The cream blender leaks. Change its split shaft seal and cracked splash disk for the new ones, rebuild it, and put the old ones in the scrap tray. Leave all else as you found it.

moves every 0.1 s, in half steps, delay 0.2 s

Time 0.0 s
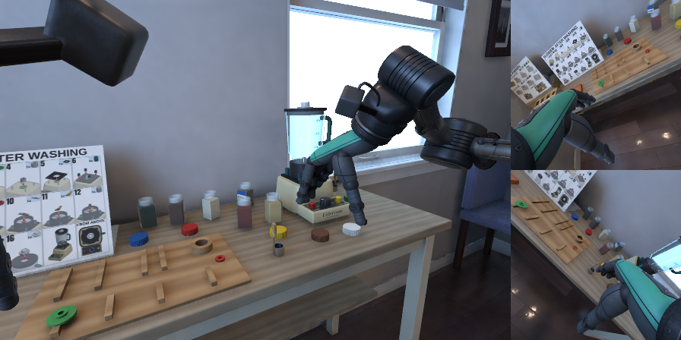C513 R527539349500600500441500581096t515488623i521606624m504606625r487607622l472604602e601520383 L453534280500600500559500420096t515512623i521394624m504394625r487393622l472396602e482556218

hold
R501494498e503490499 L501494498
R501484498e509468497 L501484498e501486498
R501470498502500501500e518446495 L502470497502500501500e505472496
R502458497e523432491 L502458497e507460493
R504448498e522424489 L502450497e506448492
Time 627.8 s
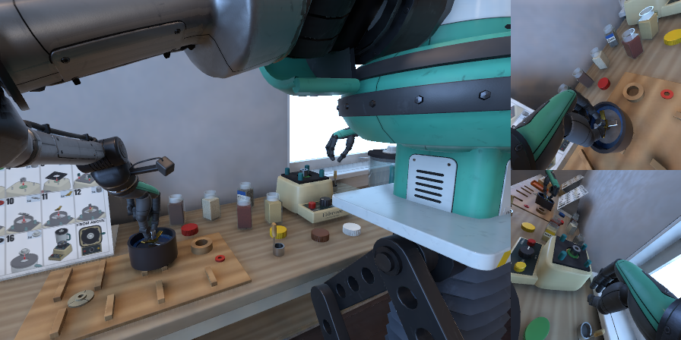C513 R573546486474596502404474506010t515535624i521559625m504560625r488560622l473562609e633453429 L435564380499600500497500400006t515468624i515439626m507456574r490460566l479461559e453495278

L501502498500478500500t501494498i501507497m500500499r500500499l500500499
L501502498500470500500t501489496i502512495m500500497r500500497l500500497
L501502498500464500500t502486495i503514495l501500497
L500502500500462500500i502513496m500500497r500500497
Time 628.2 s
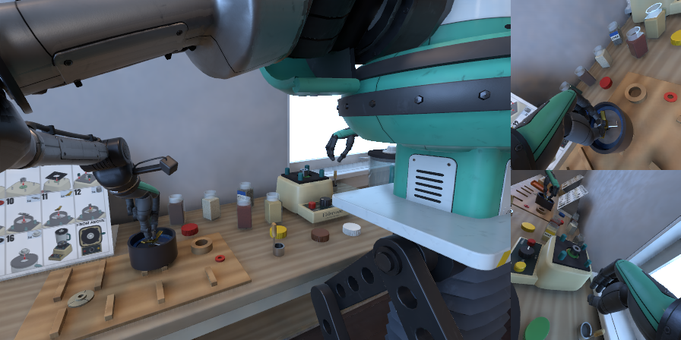C513 R573546486474596502404474506010t515535624i521559625m504560625r488560622l473562609e633453429 L435565380499600500508500400004t515468624i516441625m507456573r490460565l479461559e455497276

L500502500500462500500m500500497r500500497l501499498
L500502500500462500500m500500497l500500498
L500502500500460500500m500500497r500500497l500500498
L500502500500460500500m500500497l500500498
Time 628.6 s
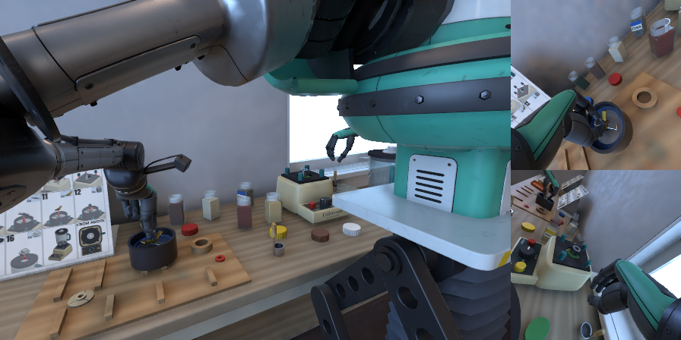C513 R573546486474596502404474506010t515535624i521559625m504560625r488560622l473562609e633453429 L435565380500600500534500406003t514467624i516441625m507456569r490460561l479460555e459503275

L500502500499460502500t504486496m500500497r500499497l500499498
L500500500499462502500
L500502500500462500500t504487496m500500497l500499498
L500502500500462500500t504486496r499499499
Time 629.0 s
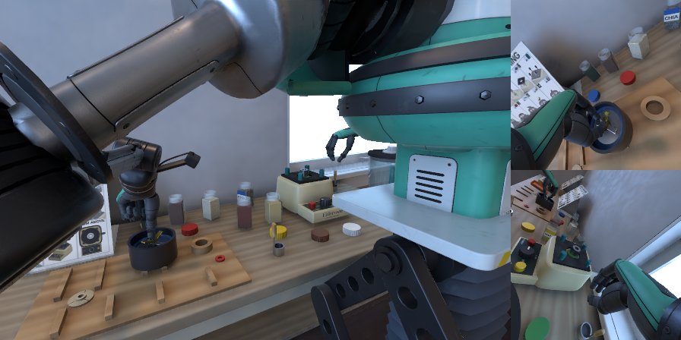C513 R573546486474596502404474506010t515535624i521559625m504560625r488560622l473562609e633453429 L435565380499600500561500421003t514467624i516442625m507456565r491459558l479459552e463510277

L500502500500460500500
L500502500500460500500
L500502500500462500500m500499499r500499499l500499500
L500502500498462499500
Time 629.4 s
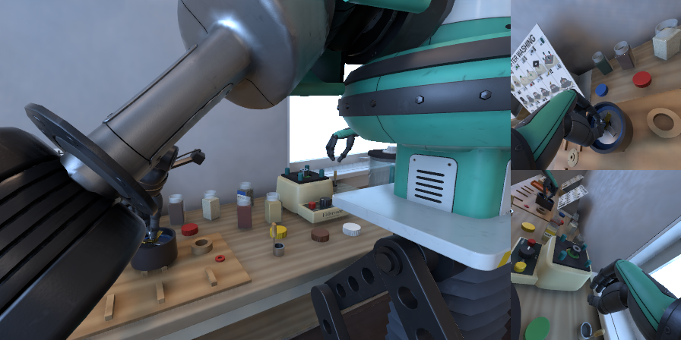C513 R573546486474596502404474506010t515535624i521559625m504560625r488560622l473562609e633452429 L435565380499600500578501438003t514467624i516442625m507456563r490458557l478459551e467518280

L500502500498462499500
L500502500500462500500
L500502500499462502500
L500502500499460502500
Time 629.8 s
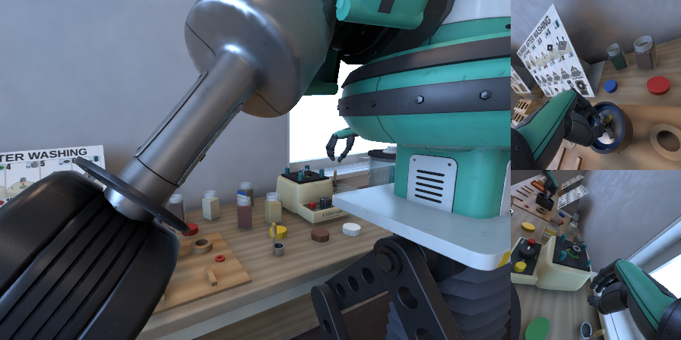C513 R573546486474596502404474506010t515535624i521559625m504560625r488560622l473562609e633452429 L435565380500600500592500461004t514467624i516442625m507455562r490457556l478458551e470524286

L498502499500460500500
L498502499498462499500
L498504499498462499500
L500502500500462500500
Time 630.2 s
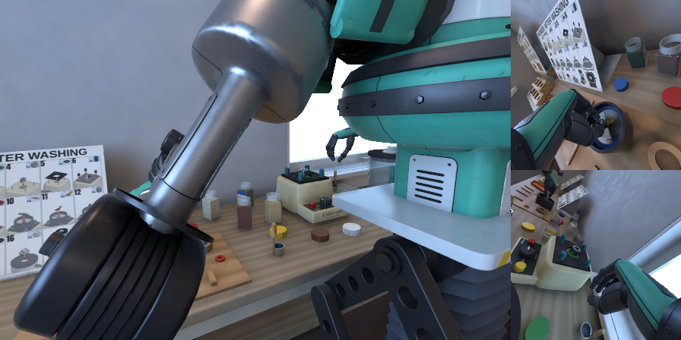C513 R573546486474596502404474506010t515535624i521559625m504560625r488560622l473562609e633452429 L435565380499600501599501488004t515467624i516442625m507455562r490457556l478458551e473530293

L500502500500462500500
L500502500500466500500
L498502499498474499500
L498502499498482499500
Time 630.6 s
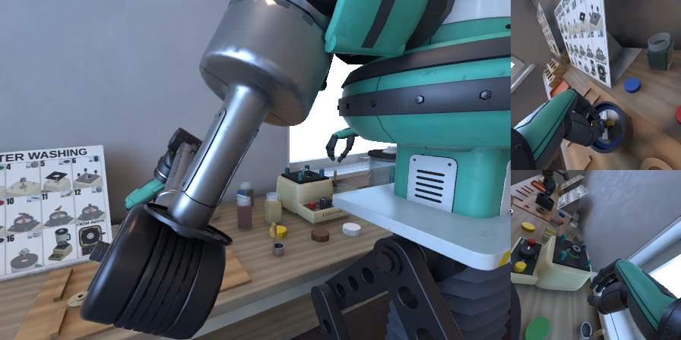C513 R573546486474596502404474506010t515535624i521559625m504560625r488560622l473562609e633452429 L435565380499600500599501514004t515467624i516442625m507455562r490457556l478458551e475534301

hold
hold
hold
L500498500500500500500
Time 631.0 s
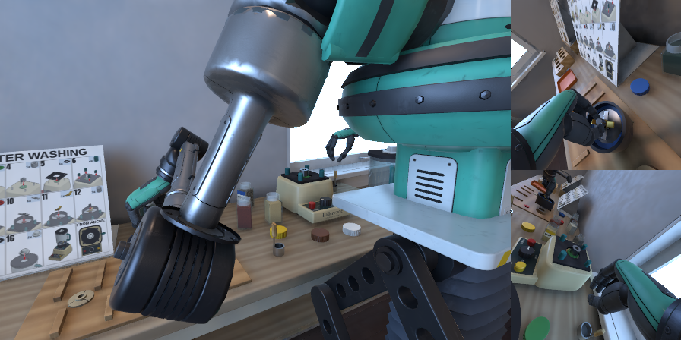C513 R573546486474596502404474506010t515535624i521559625m504560625r488560622l473562609e633453429 L435565380500600500597500525004t515467624i516442625m507455562r490457556l478458551e476535304

hold
L500496500t503489497i502510497
L500492500t503493498i501506498
L500490500t502495499i500505499m500501501
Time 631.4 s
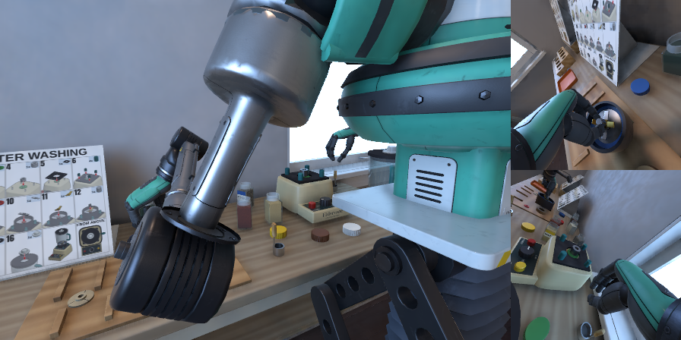C513 R573546486474596502404474506010t515535624i521559625m504560625r488560622l473562609e633453429 L435565380500600500597500525004t515467624i516441625m507455562r490457556l478458551e476535304

L500490500i500505498m500501502r500500501l501501501
hold
Lt500494498r500500501
hold
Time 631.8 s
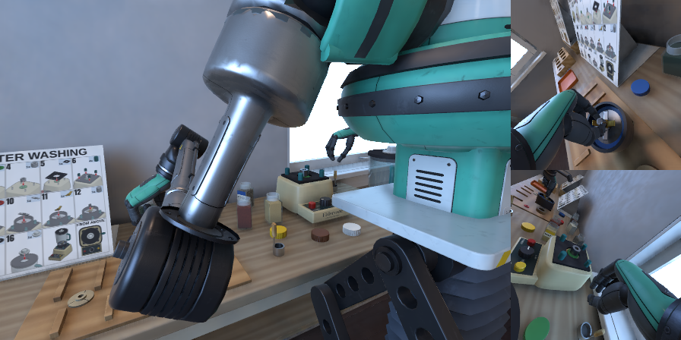C513 R573546486474596502404474506010t515535624i521559625m504560625r488560622l473562609e633452429 L435563380500600500597500525004t517467624i516441625m507456564r490458557l479459552e476535305

hold
Li501507498
Lt500492498i501508498
Lt500491497i502510497m500500499r500500499
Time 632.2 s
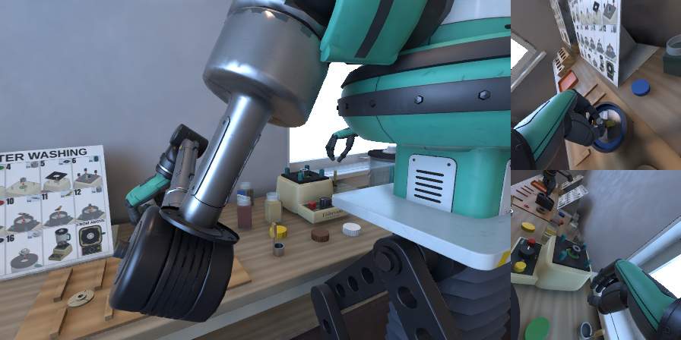C513 R573546486474596502404474506010t515535624i521559625m504560625r488560622l473562609e633452429 L435563380500600500597500525004t517467624i516440625m507456564r490458557l479459552e476535305

Lt500489497i502511496r500499499l500499499
Lt500488497i502512496
Lt501487496i502513495
hold
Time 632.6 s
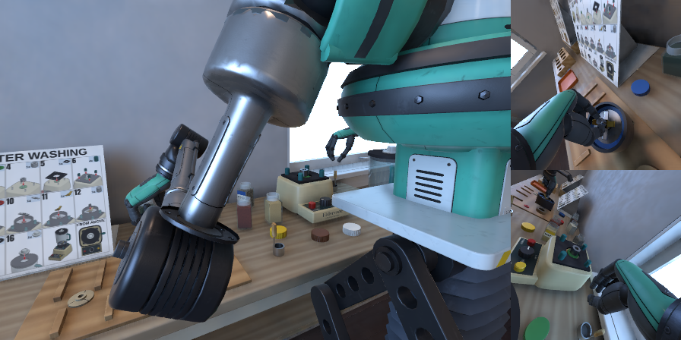C513 R573546486474596502404474506010t515535624i521559625m504560625r488560622l473562609e633453429 L435563380500600500597500525003t516467624i516441625m507456563r490457557l478458551e476535305

Lr500500499
Lm499499499
L500500500
L500502500
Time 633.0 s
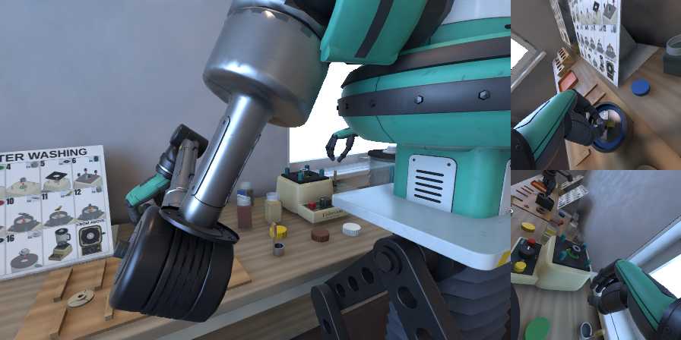C513 R573546486474596502404474506010t515535624i521559625m504560625r488560622l473562609e633453429 L435563380500600500597500525003t516467624i516441625m507455563r490457556l478458551e476535305

L500504500
L500506500
L500504500
L500502500
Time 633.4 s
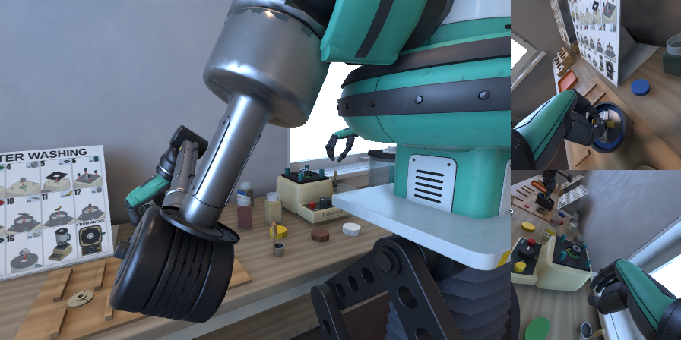C513 R573546486474596502404474506010t515535624i521559625m504560625r488560622l473562609e633453429 L435564380500600500597500525004t516467624i516441625m506455563r490457556l478458551e476535305

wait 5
L500502500t501493498i501506498
Lt500501500i500501500
Li500499500
Lt500502500i500499500
Lt500502500i500498500
Lt500503500i499497500
Lt500504500i499494500m500502503r500501504l500502502
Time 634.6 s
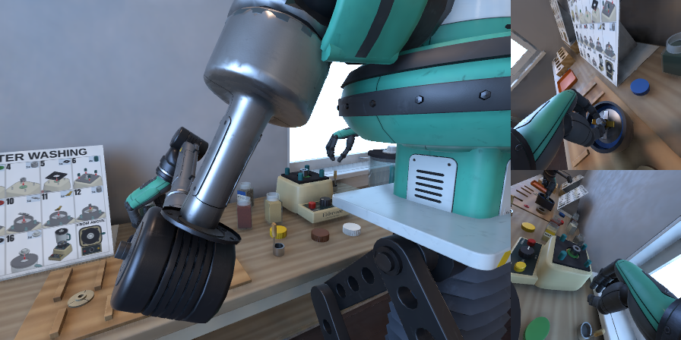C513 R573546486474596502404474506010t515535624i521559625m504560625r488560622l473562609e633453429 L435565380500600500597500525007t515469624i516439625m506455563r490457556l478458551e476535304

Lm500501504l500501503
Lt500502500m500501507r500503504l501502506
Lm500500505r500501505l500501504
Lr500501505l500500502
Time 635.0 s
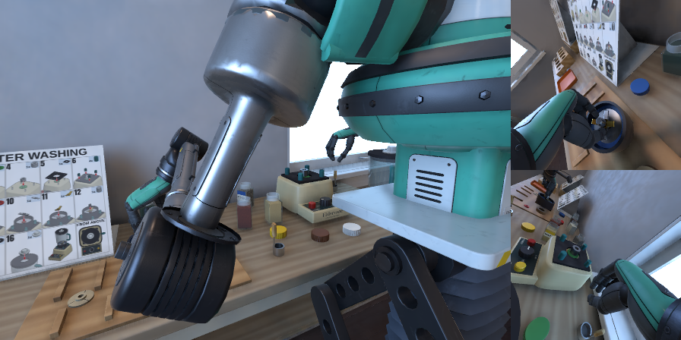C513 R573546486474596502404474506010t515535624i521559625m504560625r488560622l473562609e633453429 L435565380500600500597500525013t515473624i515433625m506456567r490459560l478460555e476535304

Lm500500502r500500504l500500502
L500498500500504500500m500500502
L500498500500510500500m500500502
L500500500499520502500m500500502l500500501
